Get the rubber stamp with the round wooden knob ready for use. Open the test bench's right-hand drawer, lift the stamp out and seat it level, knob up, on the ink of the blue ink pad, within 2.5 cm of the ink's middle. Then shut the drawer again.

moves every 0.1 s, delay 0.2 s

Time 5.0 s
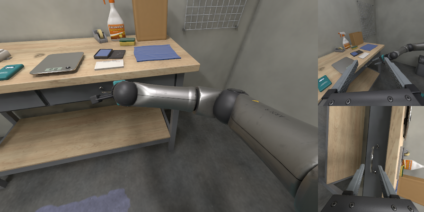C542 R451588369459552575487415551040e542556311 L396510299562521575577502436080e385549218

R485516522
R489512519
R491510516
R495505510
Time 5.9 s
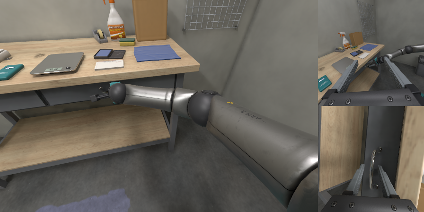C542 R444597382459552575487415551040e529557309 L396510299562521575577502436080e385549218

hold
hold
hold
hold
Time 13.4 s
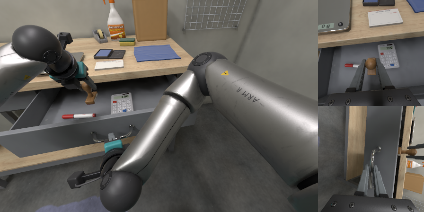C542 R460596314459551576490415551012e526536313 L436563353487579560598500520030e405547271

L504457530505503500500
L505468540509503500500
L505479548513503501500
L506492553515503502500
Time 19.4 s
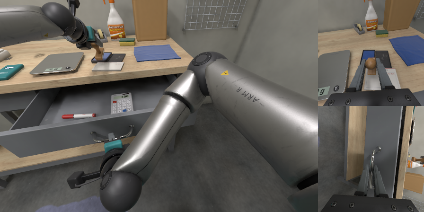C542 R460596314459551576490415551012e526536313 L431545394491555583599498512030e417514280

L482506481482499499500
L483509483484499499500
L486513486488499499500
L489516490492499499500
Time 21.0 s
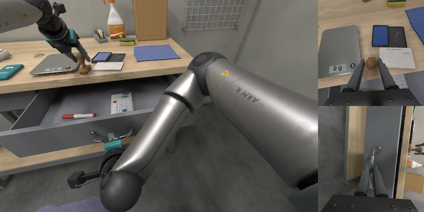C542 R460596314459551576490415551012e526536313 L419556383491579560599500516049e417515281

hold
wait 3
Le499507501
Le498513502
L499501500e498515502
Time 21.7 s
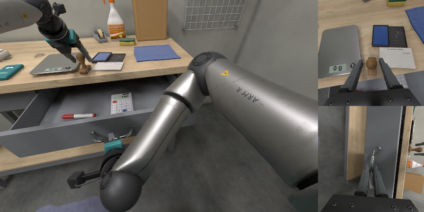C542 R460596314459551576490415551012e526535313 L419556384491579560599500515050e417516281

Le499513502
Le500513502
L499500499e500514502
L500501499e501515502
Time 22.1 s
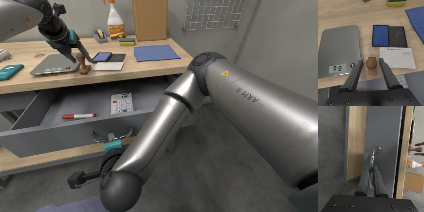C542 R460596314459551576490415551012e526536313 L419556384491579561599500515050e416522282

L499499499502500500500e496511498
L500496498506500501500e487509492
L498495498512500502500
L498497500516501503500
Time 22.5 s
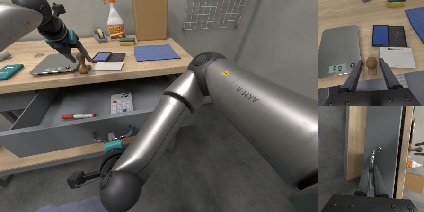C542 R460596314459551576490415551012e526536313 L419555383490577564599500515050e414527281

L498499501518501503500
L499498501519500502500
L499498501519500502500
L499498501519501502500
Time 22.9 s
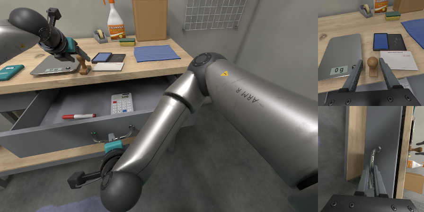C542 R460597314459551576490415551012e526536313 L419555383488558581599500514050e404535273

L499499501518501502500
L499498501518500502500
L504498502516501502500e500529492
L502499501512501502500e508543494
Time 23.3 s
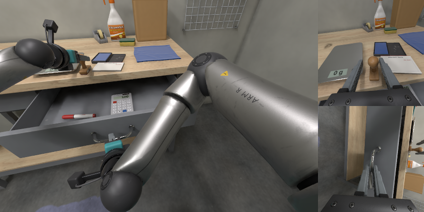C542 R460597314459551576490415551012e526536313 L419554383488534593599500513050e400543266

L497501499507500501500e510538496
L494502498
L497500499501499500500
hold
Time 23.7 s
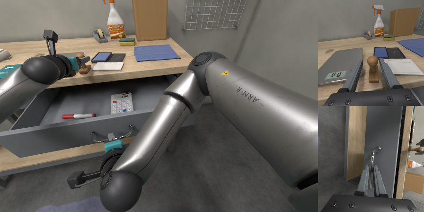C542 R460596314459551576490415551012e526536313 L419554383488522597599500512050e402556264

hold
L503498501
L506496502499500500460e505503505
L506496501499500500460
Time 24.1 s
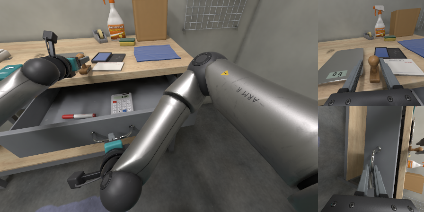C542 R460596314459551576490415551012e526536313 L419553384488522597599500513050e403556264

L503499500500500500460
hold
hold
L500500500500500500460
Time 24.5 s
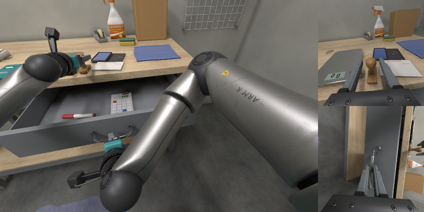C542 R460596314459551576490415551012e526535313 L421552384488523597599500513049e404557266

L500500500500500500461
hold
hold
hold
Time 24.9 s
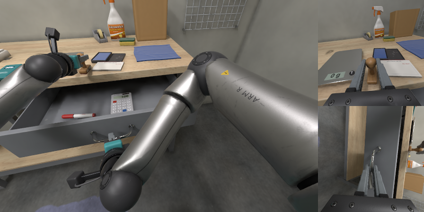C542 R460596314459551576490415551012e526535313 L421552384488523597599500513030e404557266

L500489501
L501479505
L504478516500501500500
L508484528
L511490538500502500500
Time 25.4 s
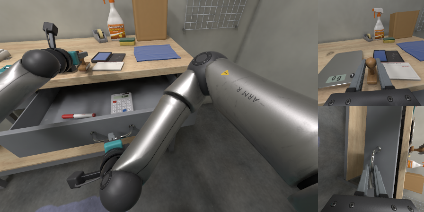C542 R460596314459551576490415551012e526535313 L422546386488523597599500513030e405553269

L513496542500502500500
L512500541500502500500
L512501538500502500500
L508502531
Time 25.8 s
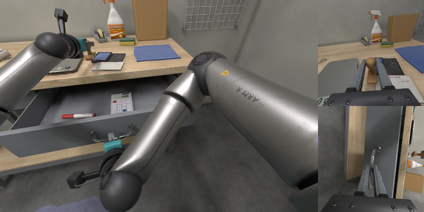C542 R460596314460551576490415551012e526535313 L426543402490523597599500510030e418546282

L505504524500501500500
L502504517
L502504513
L502504511500501500500
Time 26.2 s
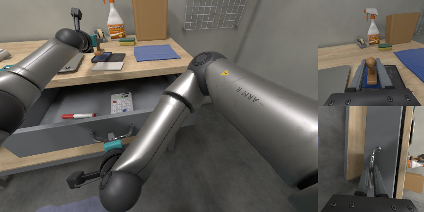C542 R460596314460551576490415551012e526535313 L429543415492523597600500508030e432539290

L501503507500500500500e536479509
L499501502e521487504
hold
hold
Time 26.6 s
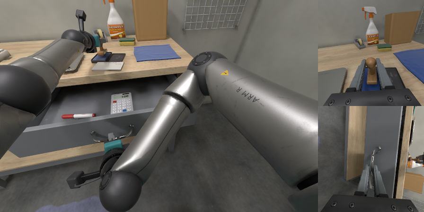C542 R460596314460551576490415551012e526536313 L429544419492522597600500508030e445532293

hold
L498503499
L495507499
L495509499
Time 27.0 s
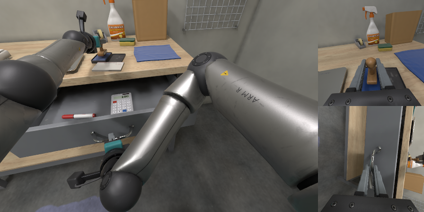C542 R460596314459551576490415551012e526536313 L428545418492522597600500508030e445532293

L498507499500500500514
hold
hold
hold
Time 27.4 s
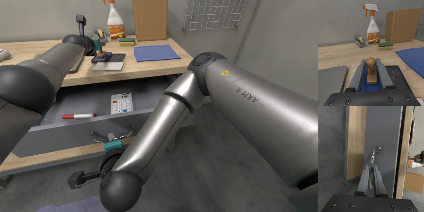C542 R460596314459551576490415551012e526536313 L427548418492522597600500508041e444534293

hold
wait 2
L496489499502500500500e481506497
L497492494501499500500e462510490
L499503489499500500500e460510488
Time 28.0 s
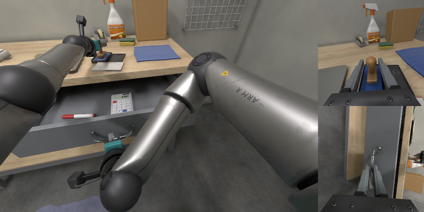C542 R460596314459551576490415551012e526536313 L427546418492521597600500508044e441535293

R498501498 L502507488e470509490
L501500489e477506491
L500499489
L502500483498500500500
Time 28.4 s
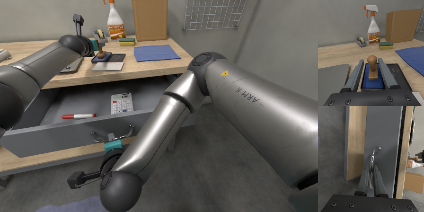C542 R460596314459551576490415551012e526536313 L427547413492523597600500508044e427538288

L508503471494501500500
L513506460489502499500
L519510453485503499500
L522514452482503499500e477490484
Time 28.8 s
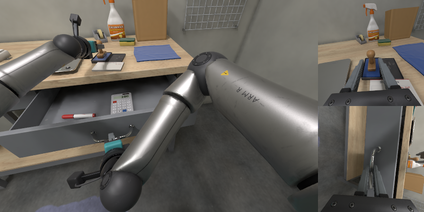C542 R460596314459551576490415551012e526536313 L430549402493531595600500507044e415541281

L520517455482503499500
L516518463485503499500
L510522474490502499500
L504519485494502499500
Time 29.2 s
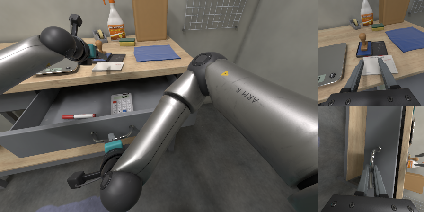C542 R460596314459551576490415551012e526536313 L438556383497552585600500504044e407538275

L501511494
L500502499499500500500
L501500500499500500500
hold
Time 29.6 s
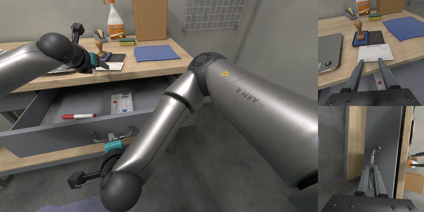C542 R460596314459551576490415551012e526536313 L439562379498557582600500502044e405540273

hold
L500507502
L500514505
L499513509
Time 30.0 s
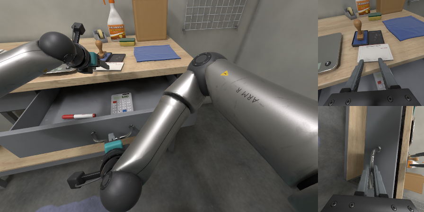C542 R460596314459551576490415551012e526536313 L440562379498557582600500502044e406540274

L498506513
L498503515
L498503516
L498503516
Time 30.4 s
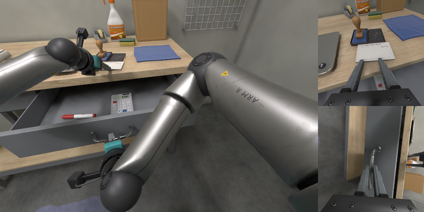C542 R460596314459551576490415551012e526536313 L439565384498557582600500502044e409541276

L498503516
L498503515
L498504514
L499504509
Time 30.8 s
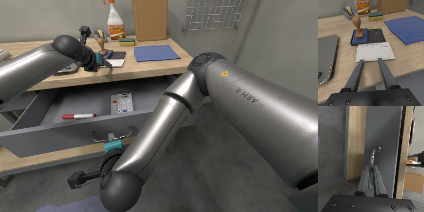C542 R460596314459551576490415551012e526536313 L439565391498557582600500502044e414540280

hold
hold
R496501510 L499495493
R493501523 L497487484498500500500
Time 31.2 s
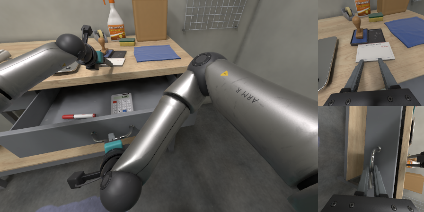C542 R460596314459551576490415551012e526536313 L438565393498557582600500502044e415540282

R489501539 L491479478497499500500
R487501547 L485479474494498500500
R486500550 L479477470492498499500
R486500550e506491501 L475476467490498499500e480479484
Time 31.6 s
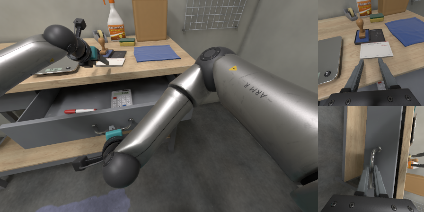C542 R457597328459551576489415552012e531533314 L435558384497560580600500504044e409536277

R486500550e501493500 L474476467490497499500e484478485
R486500549e500497500 L475477468490497499500
R487500549e495498499 L480483475492498500500
R487500548 L486488483494499500500
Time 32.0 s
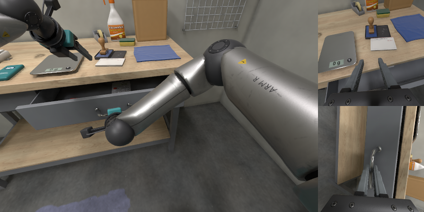C542 R452597349459551576489415552012e533531315 L425548370494571571600500508044e401528270

R487500547 L493495491
R488499543
R490499534
R492499526
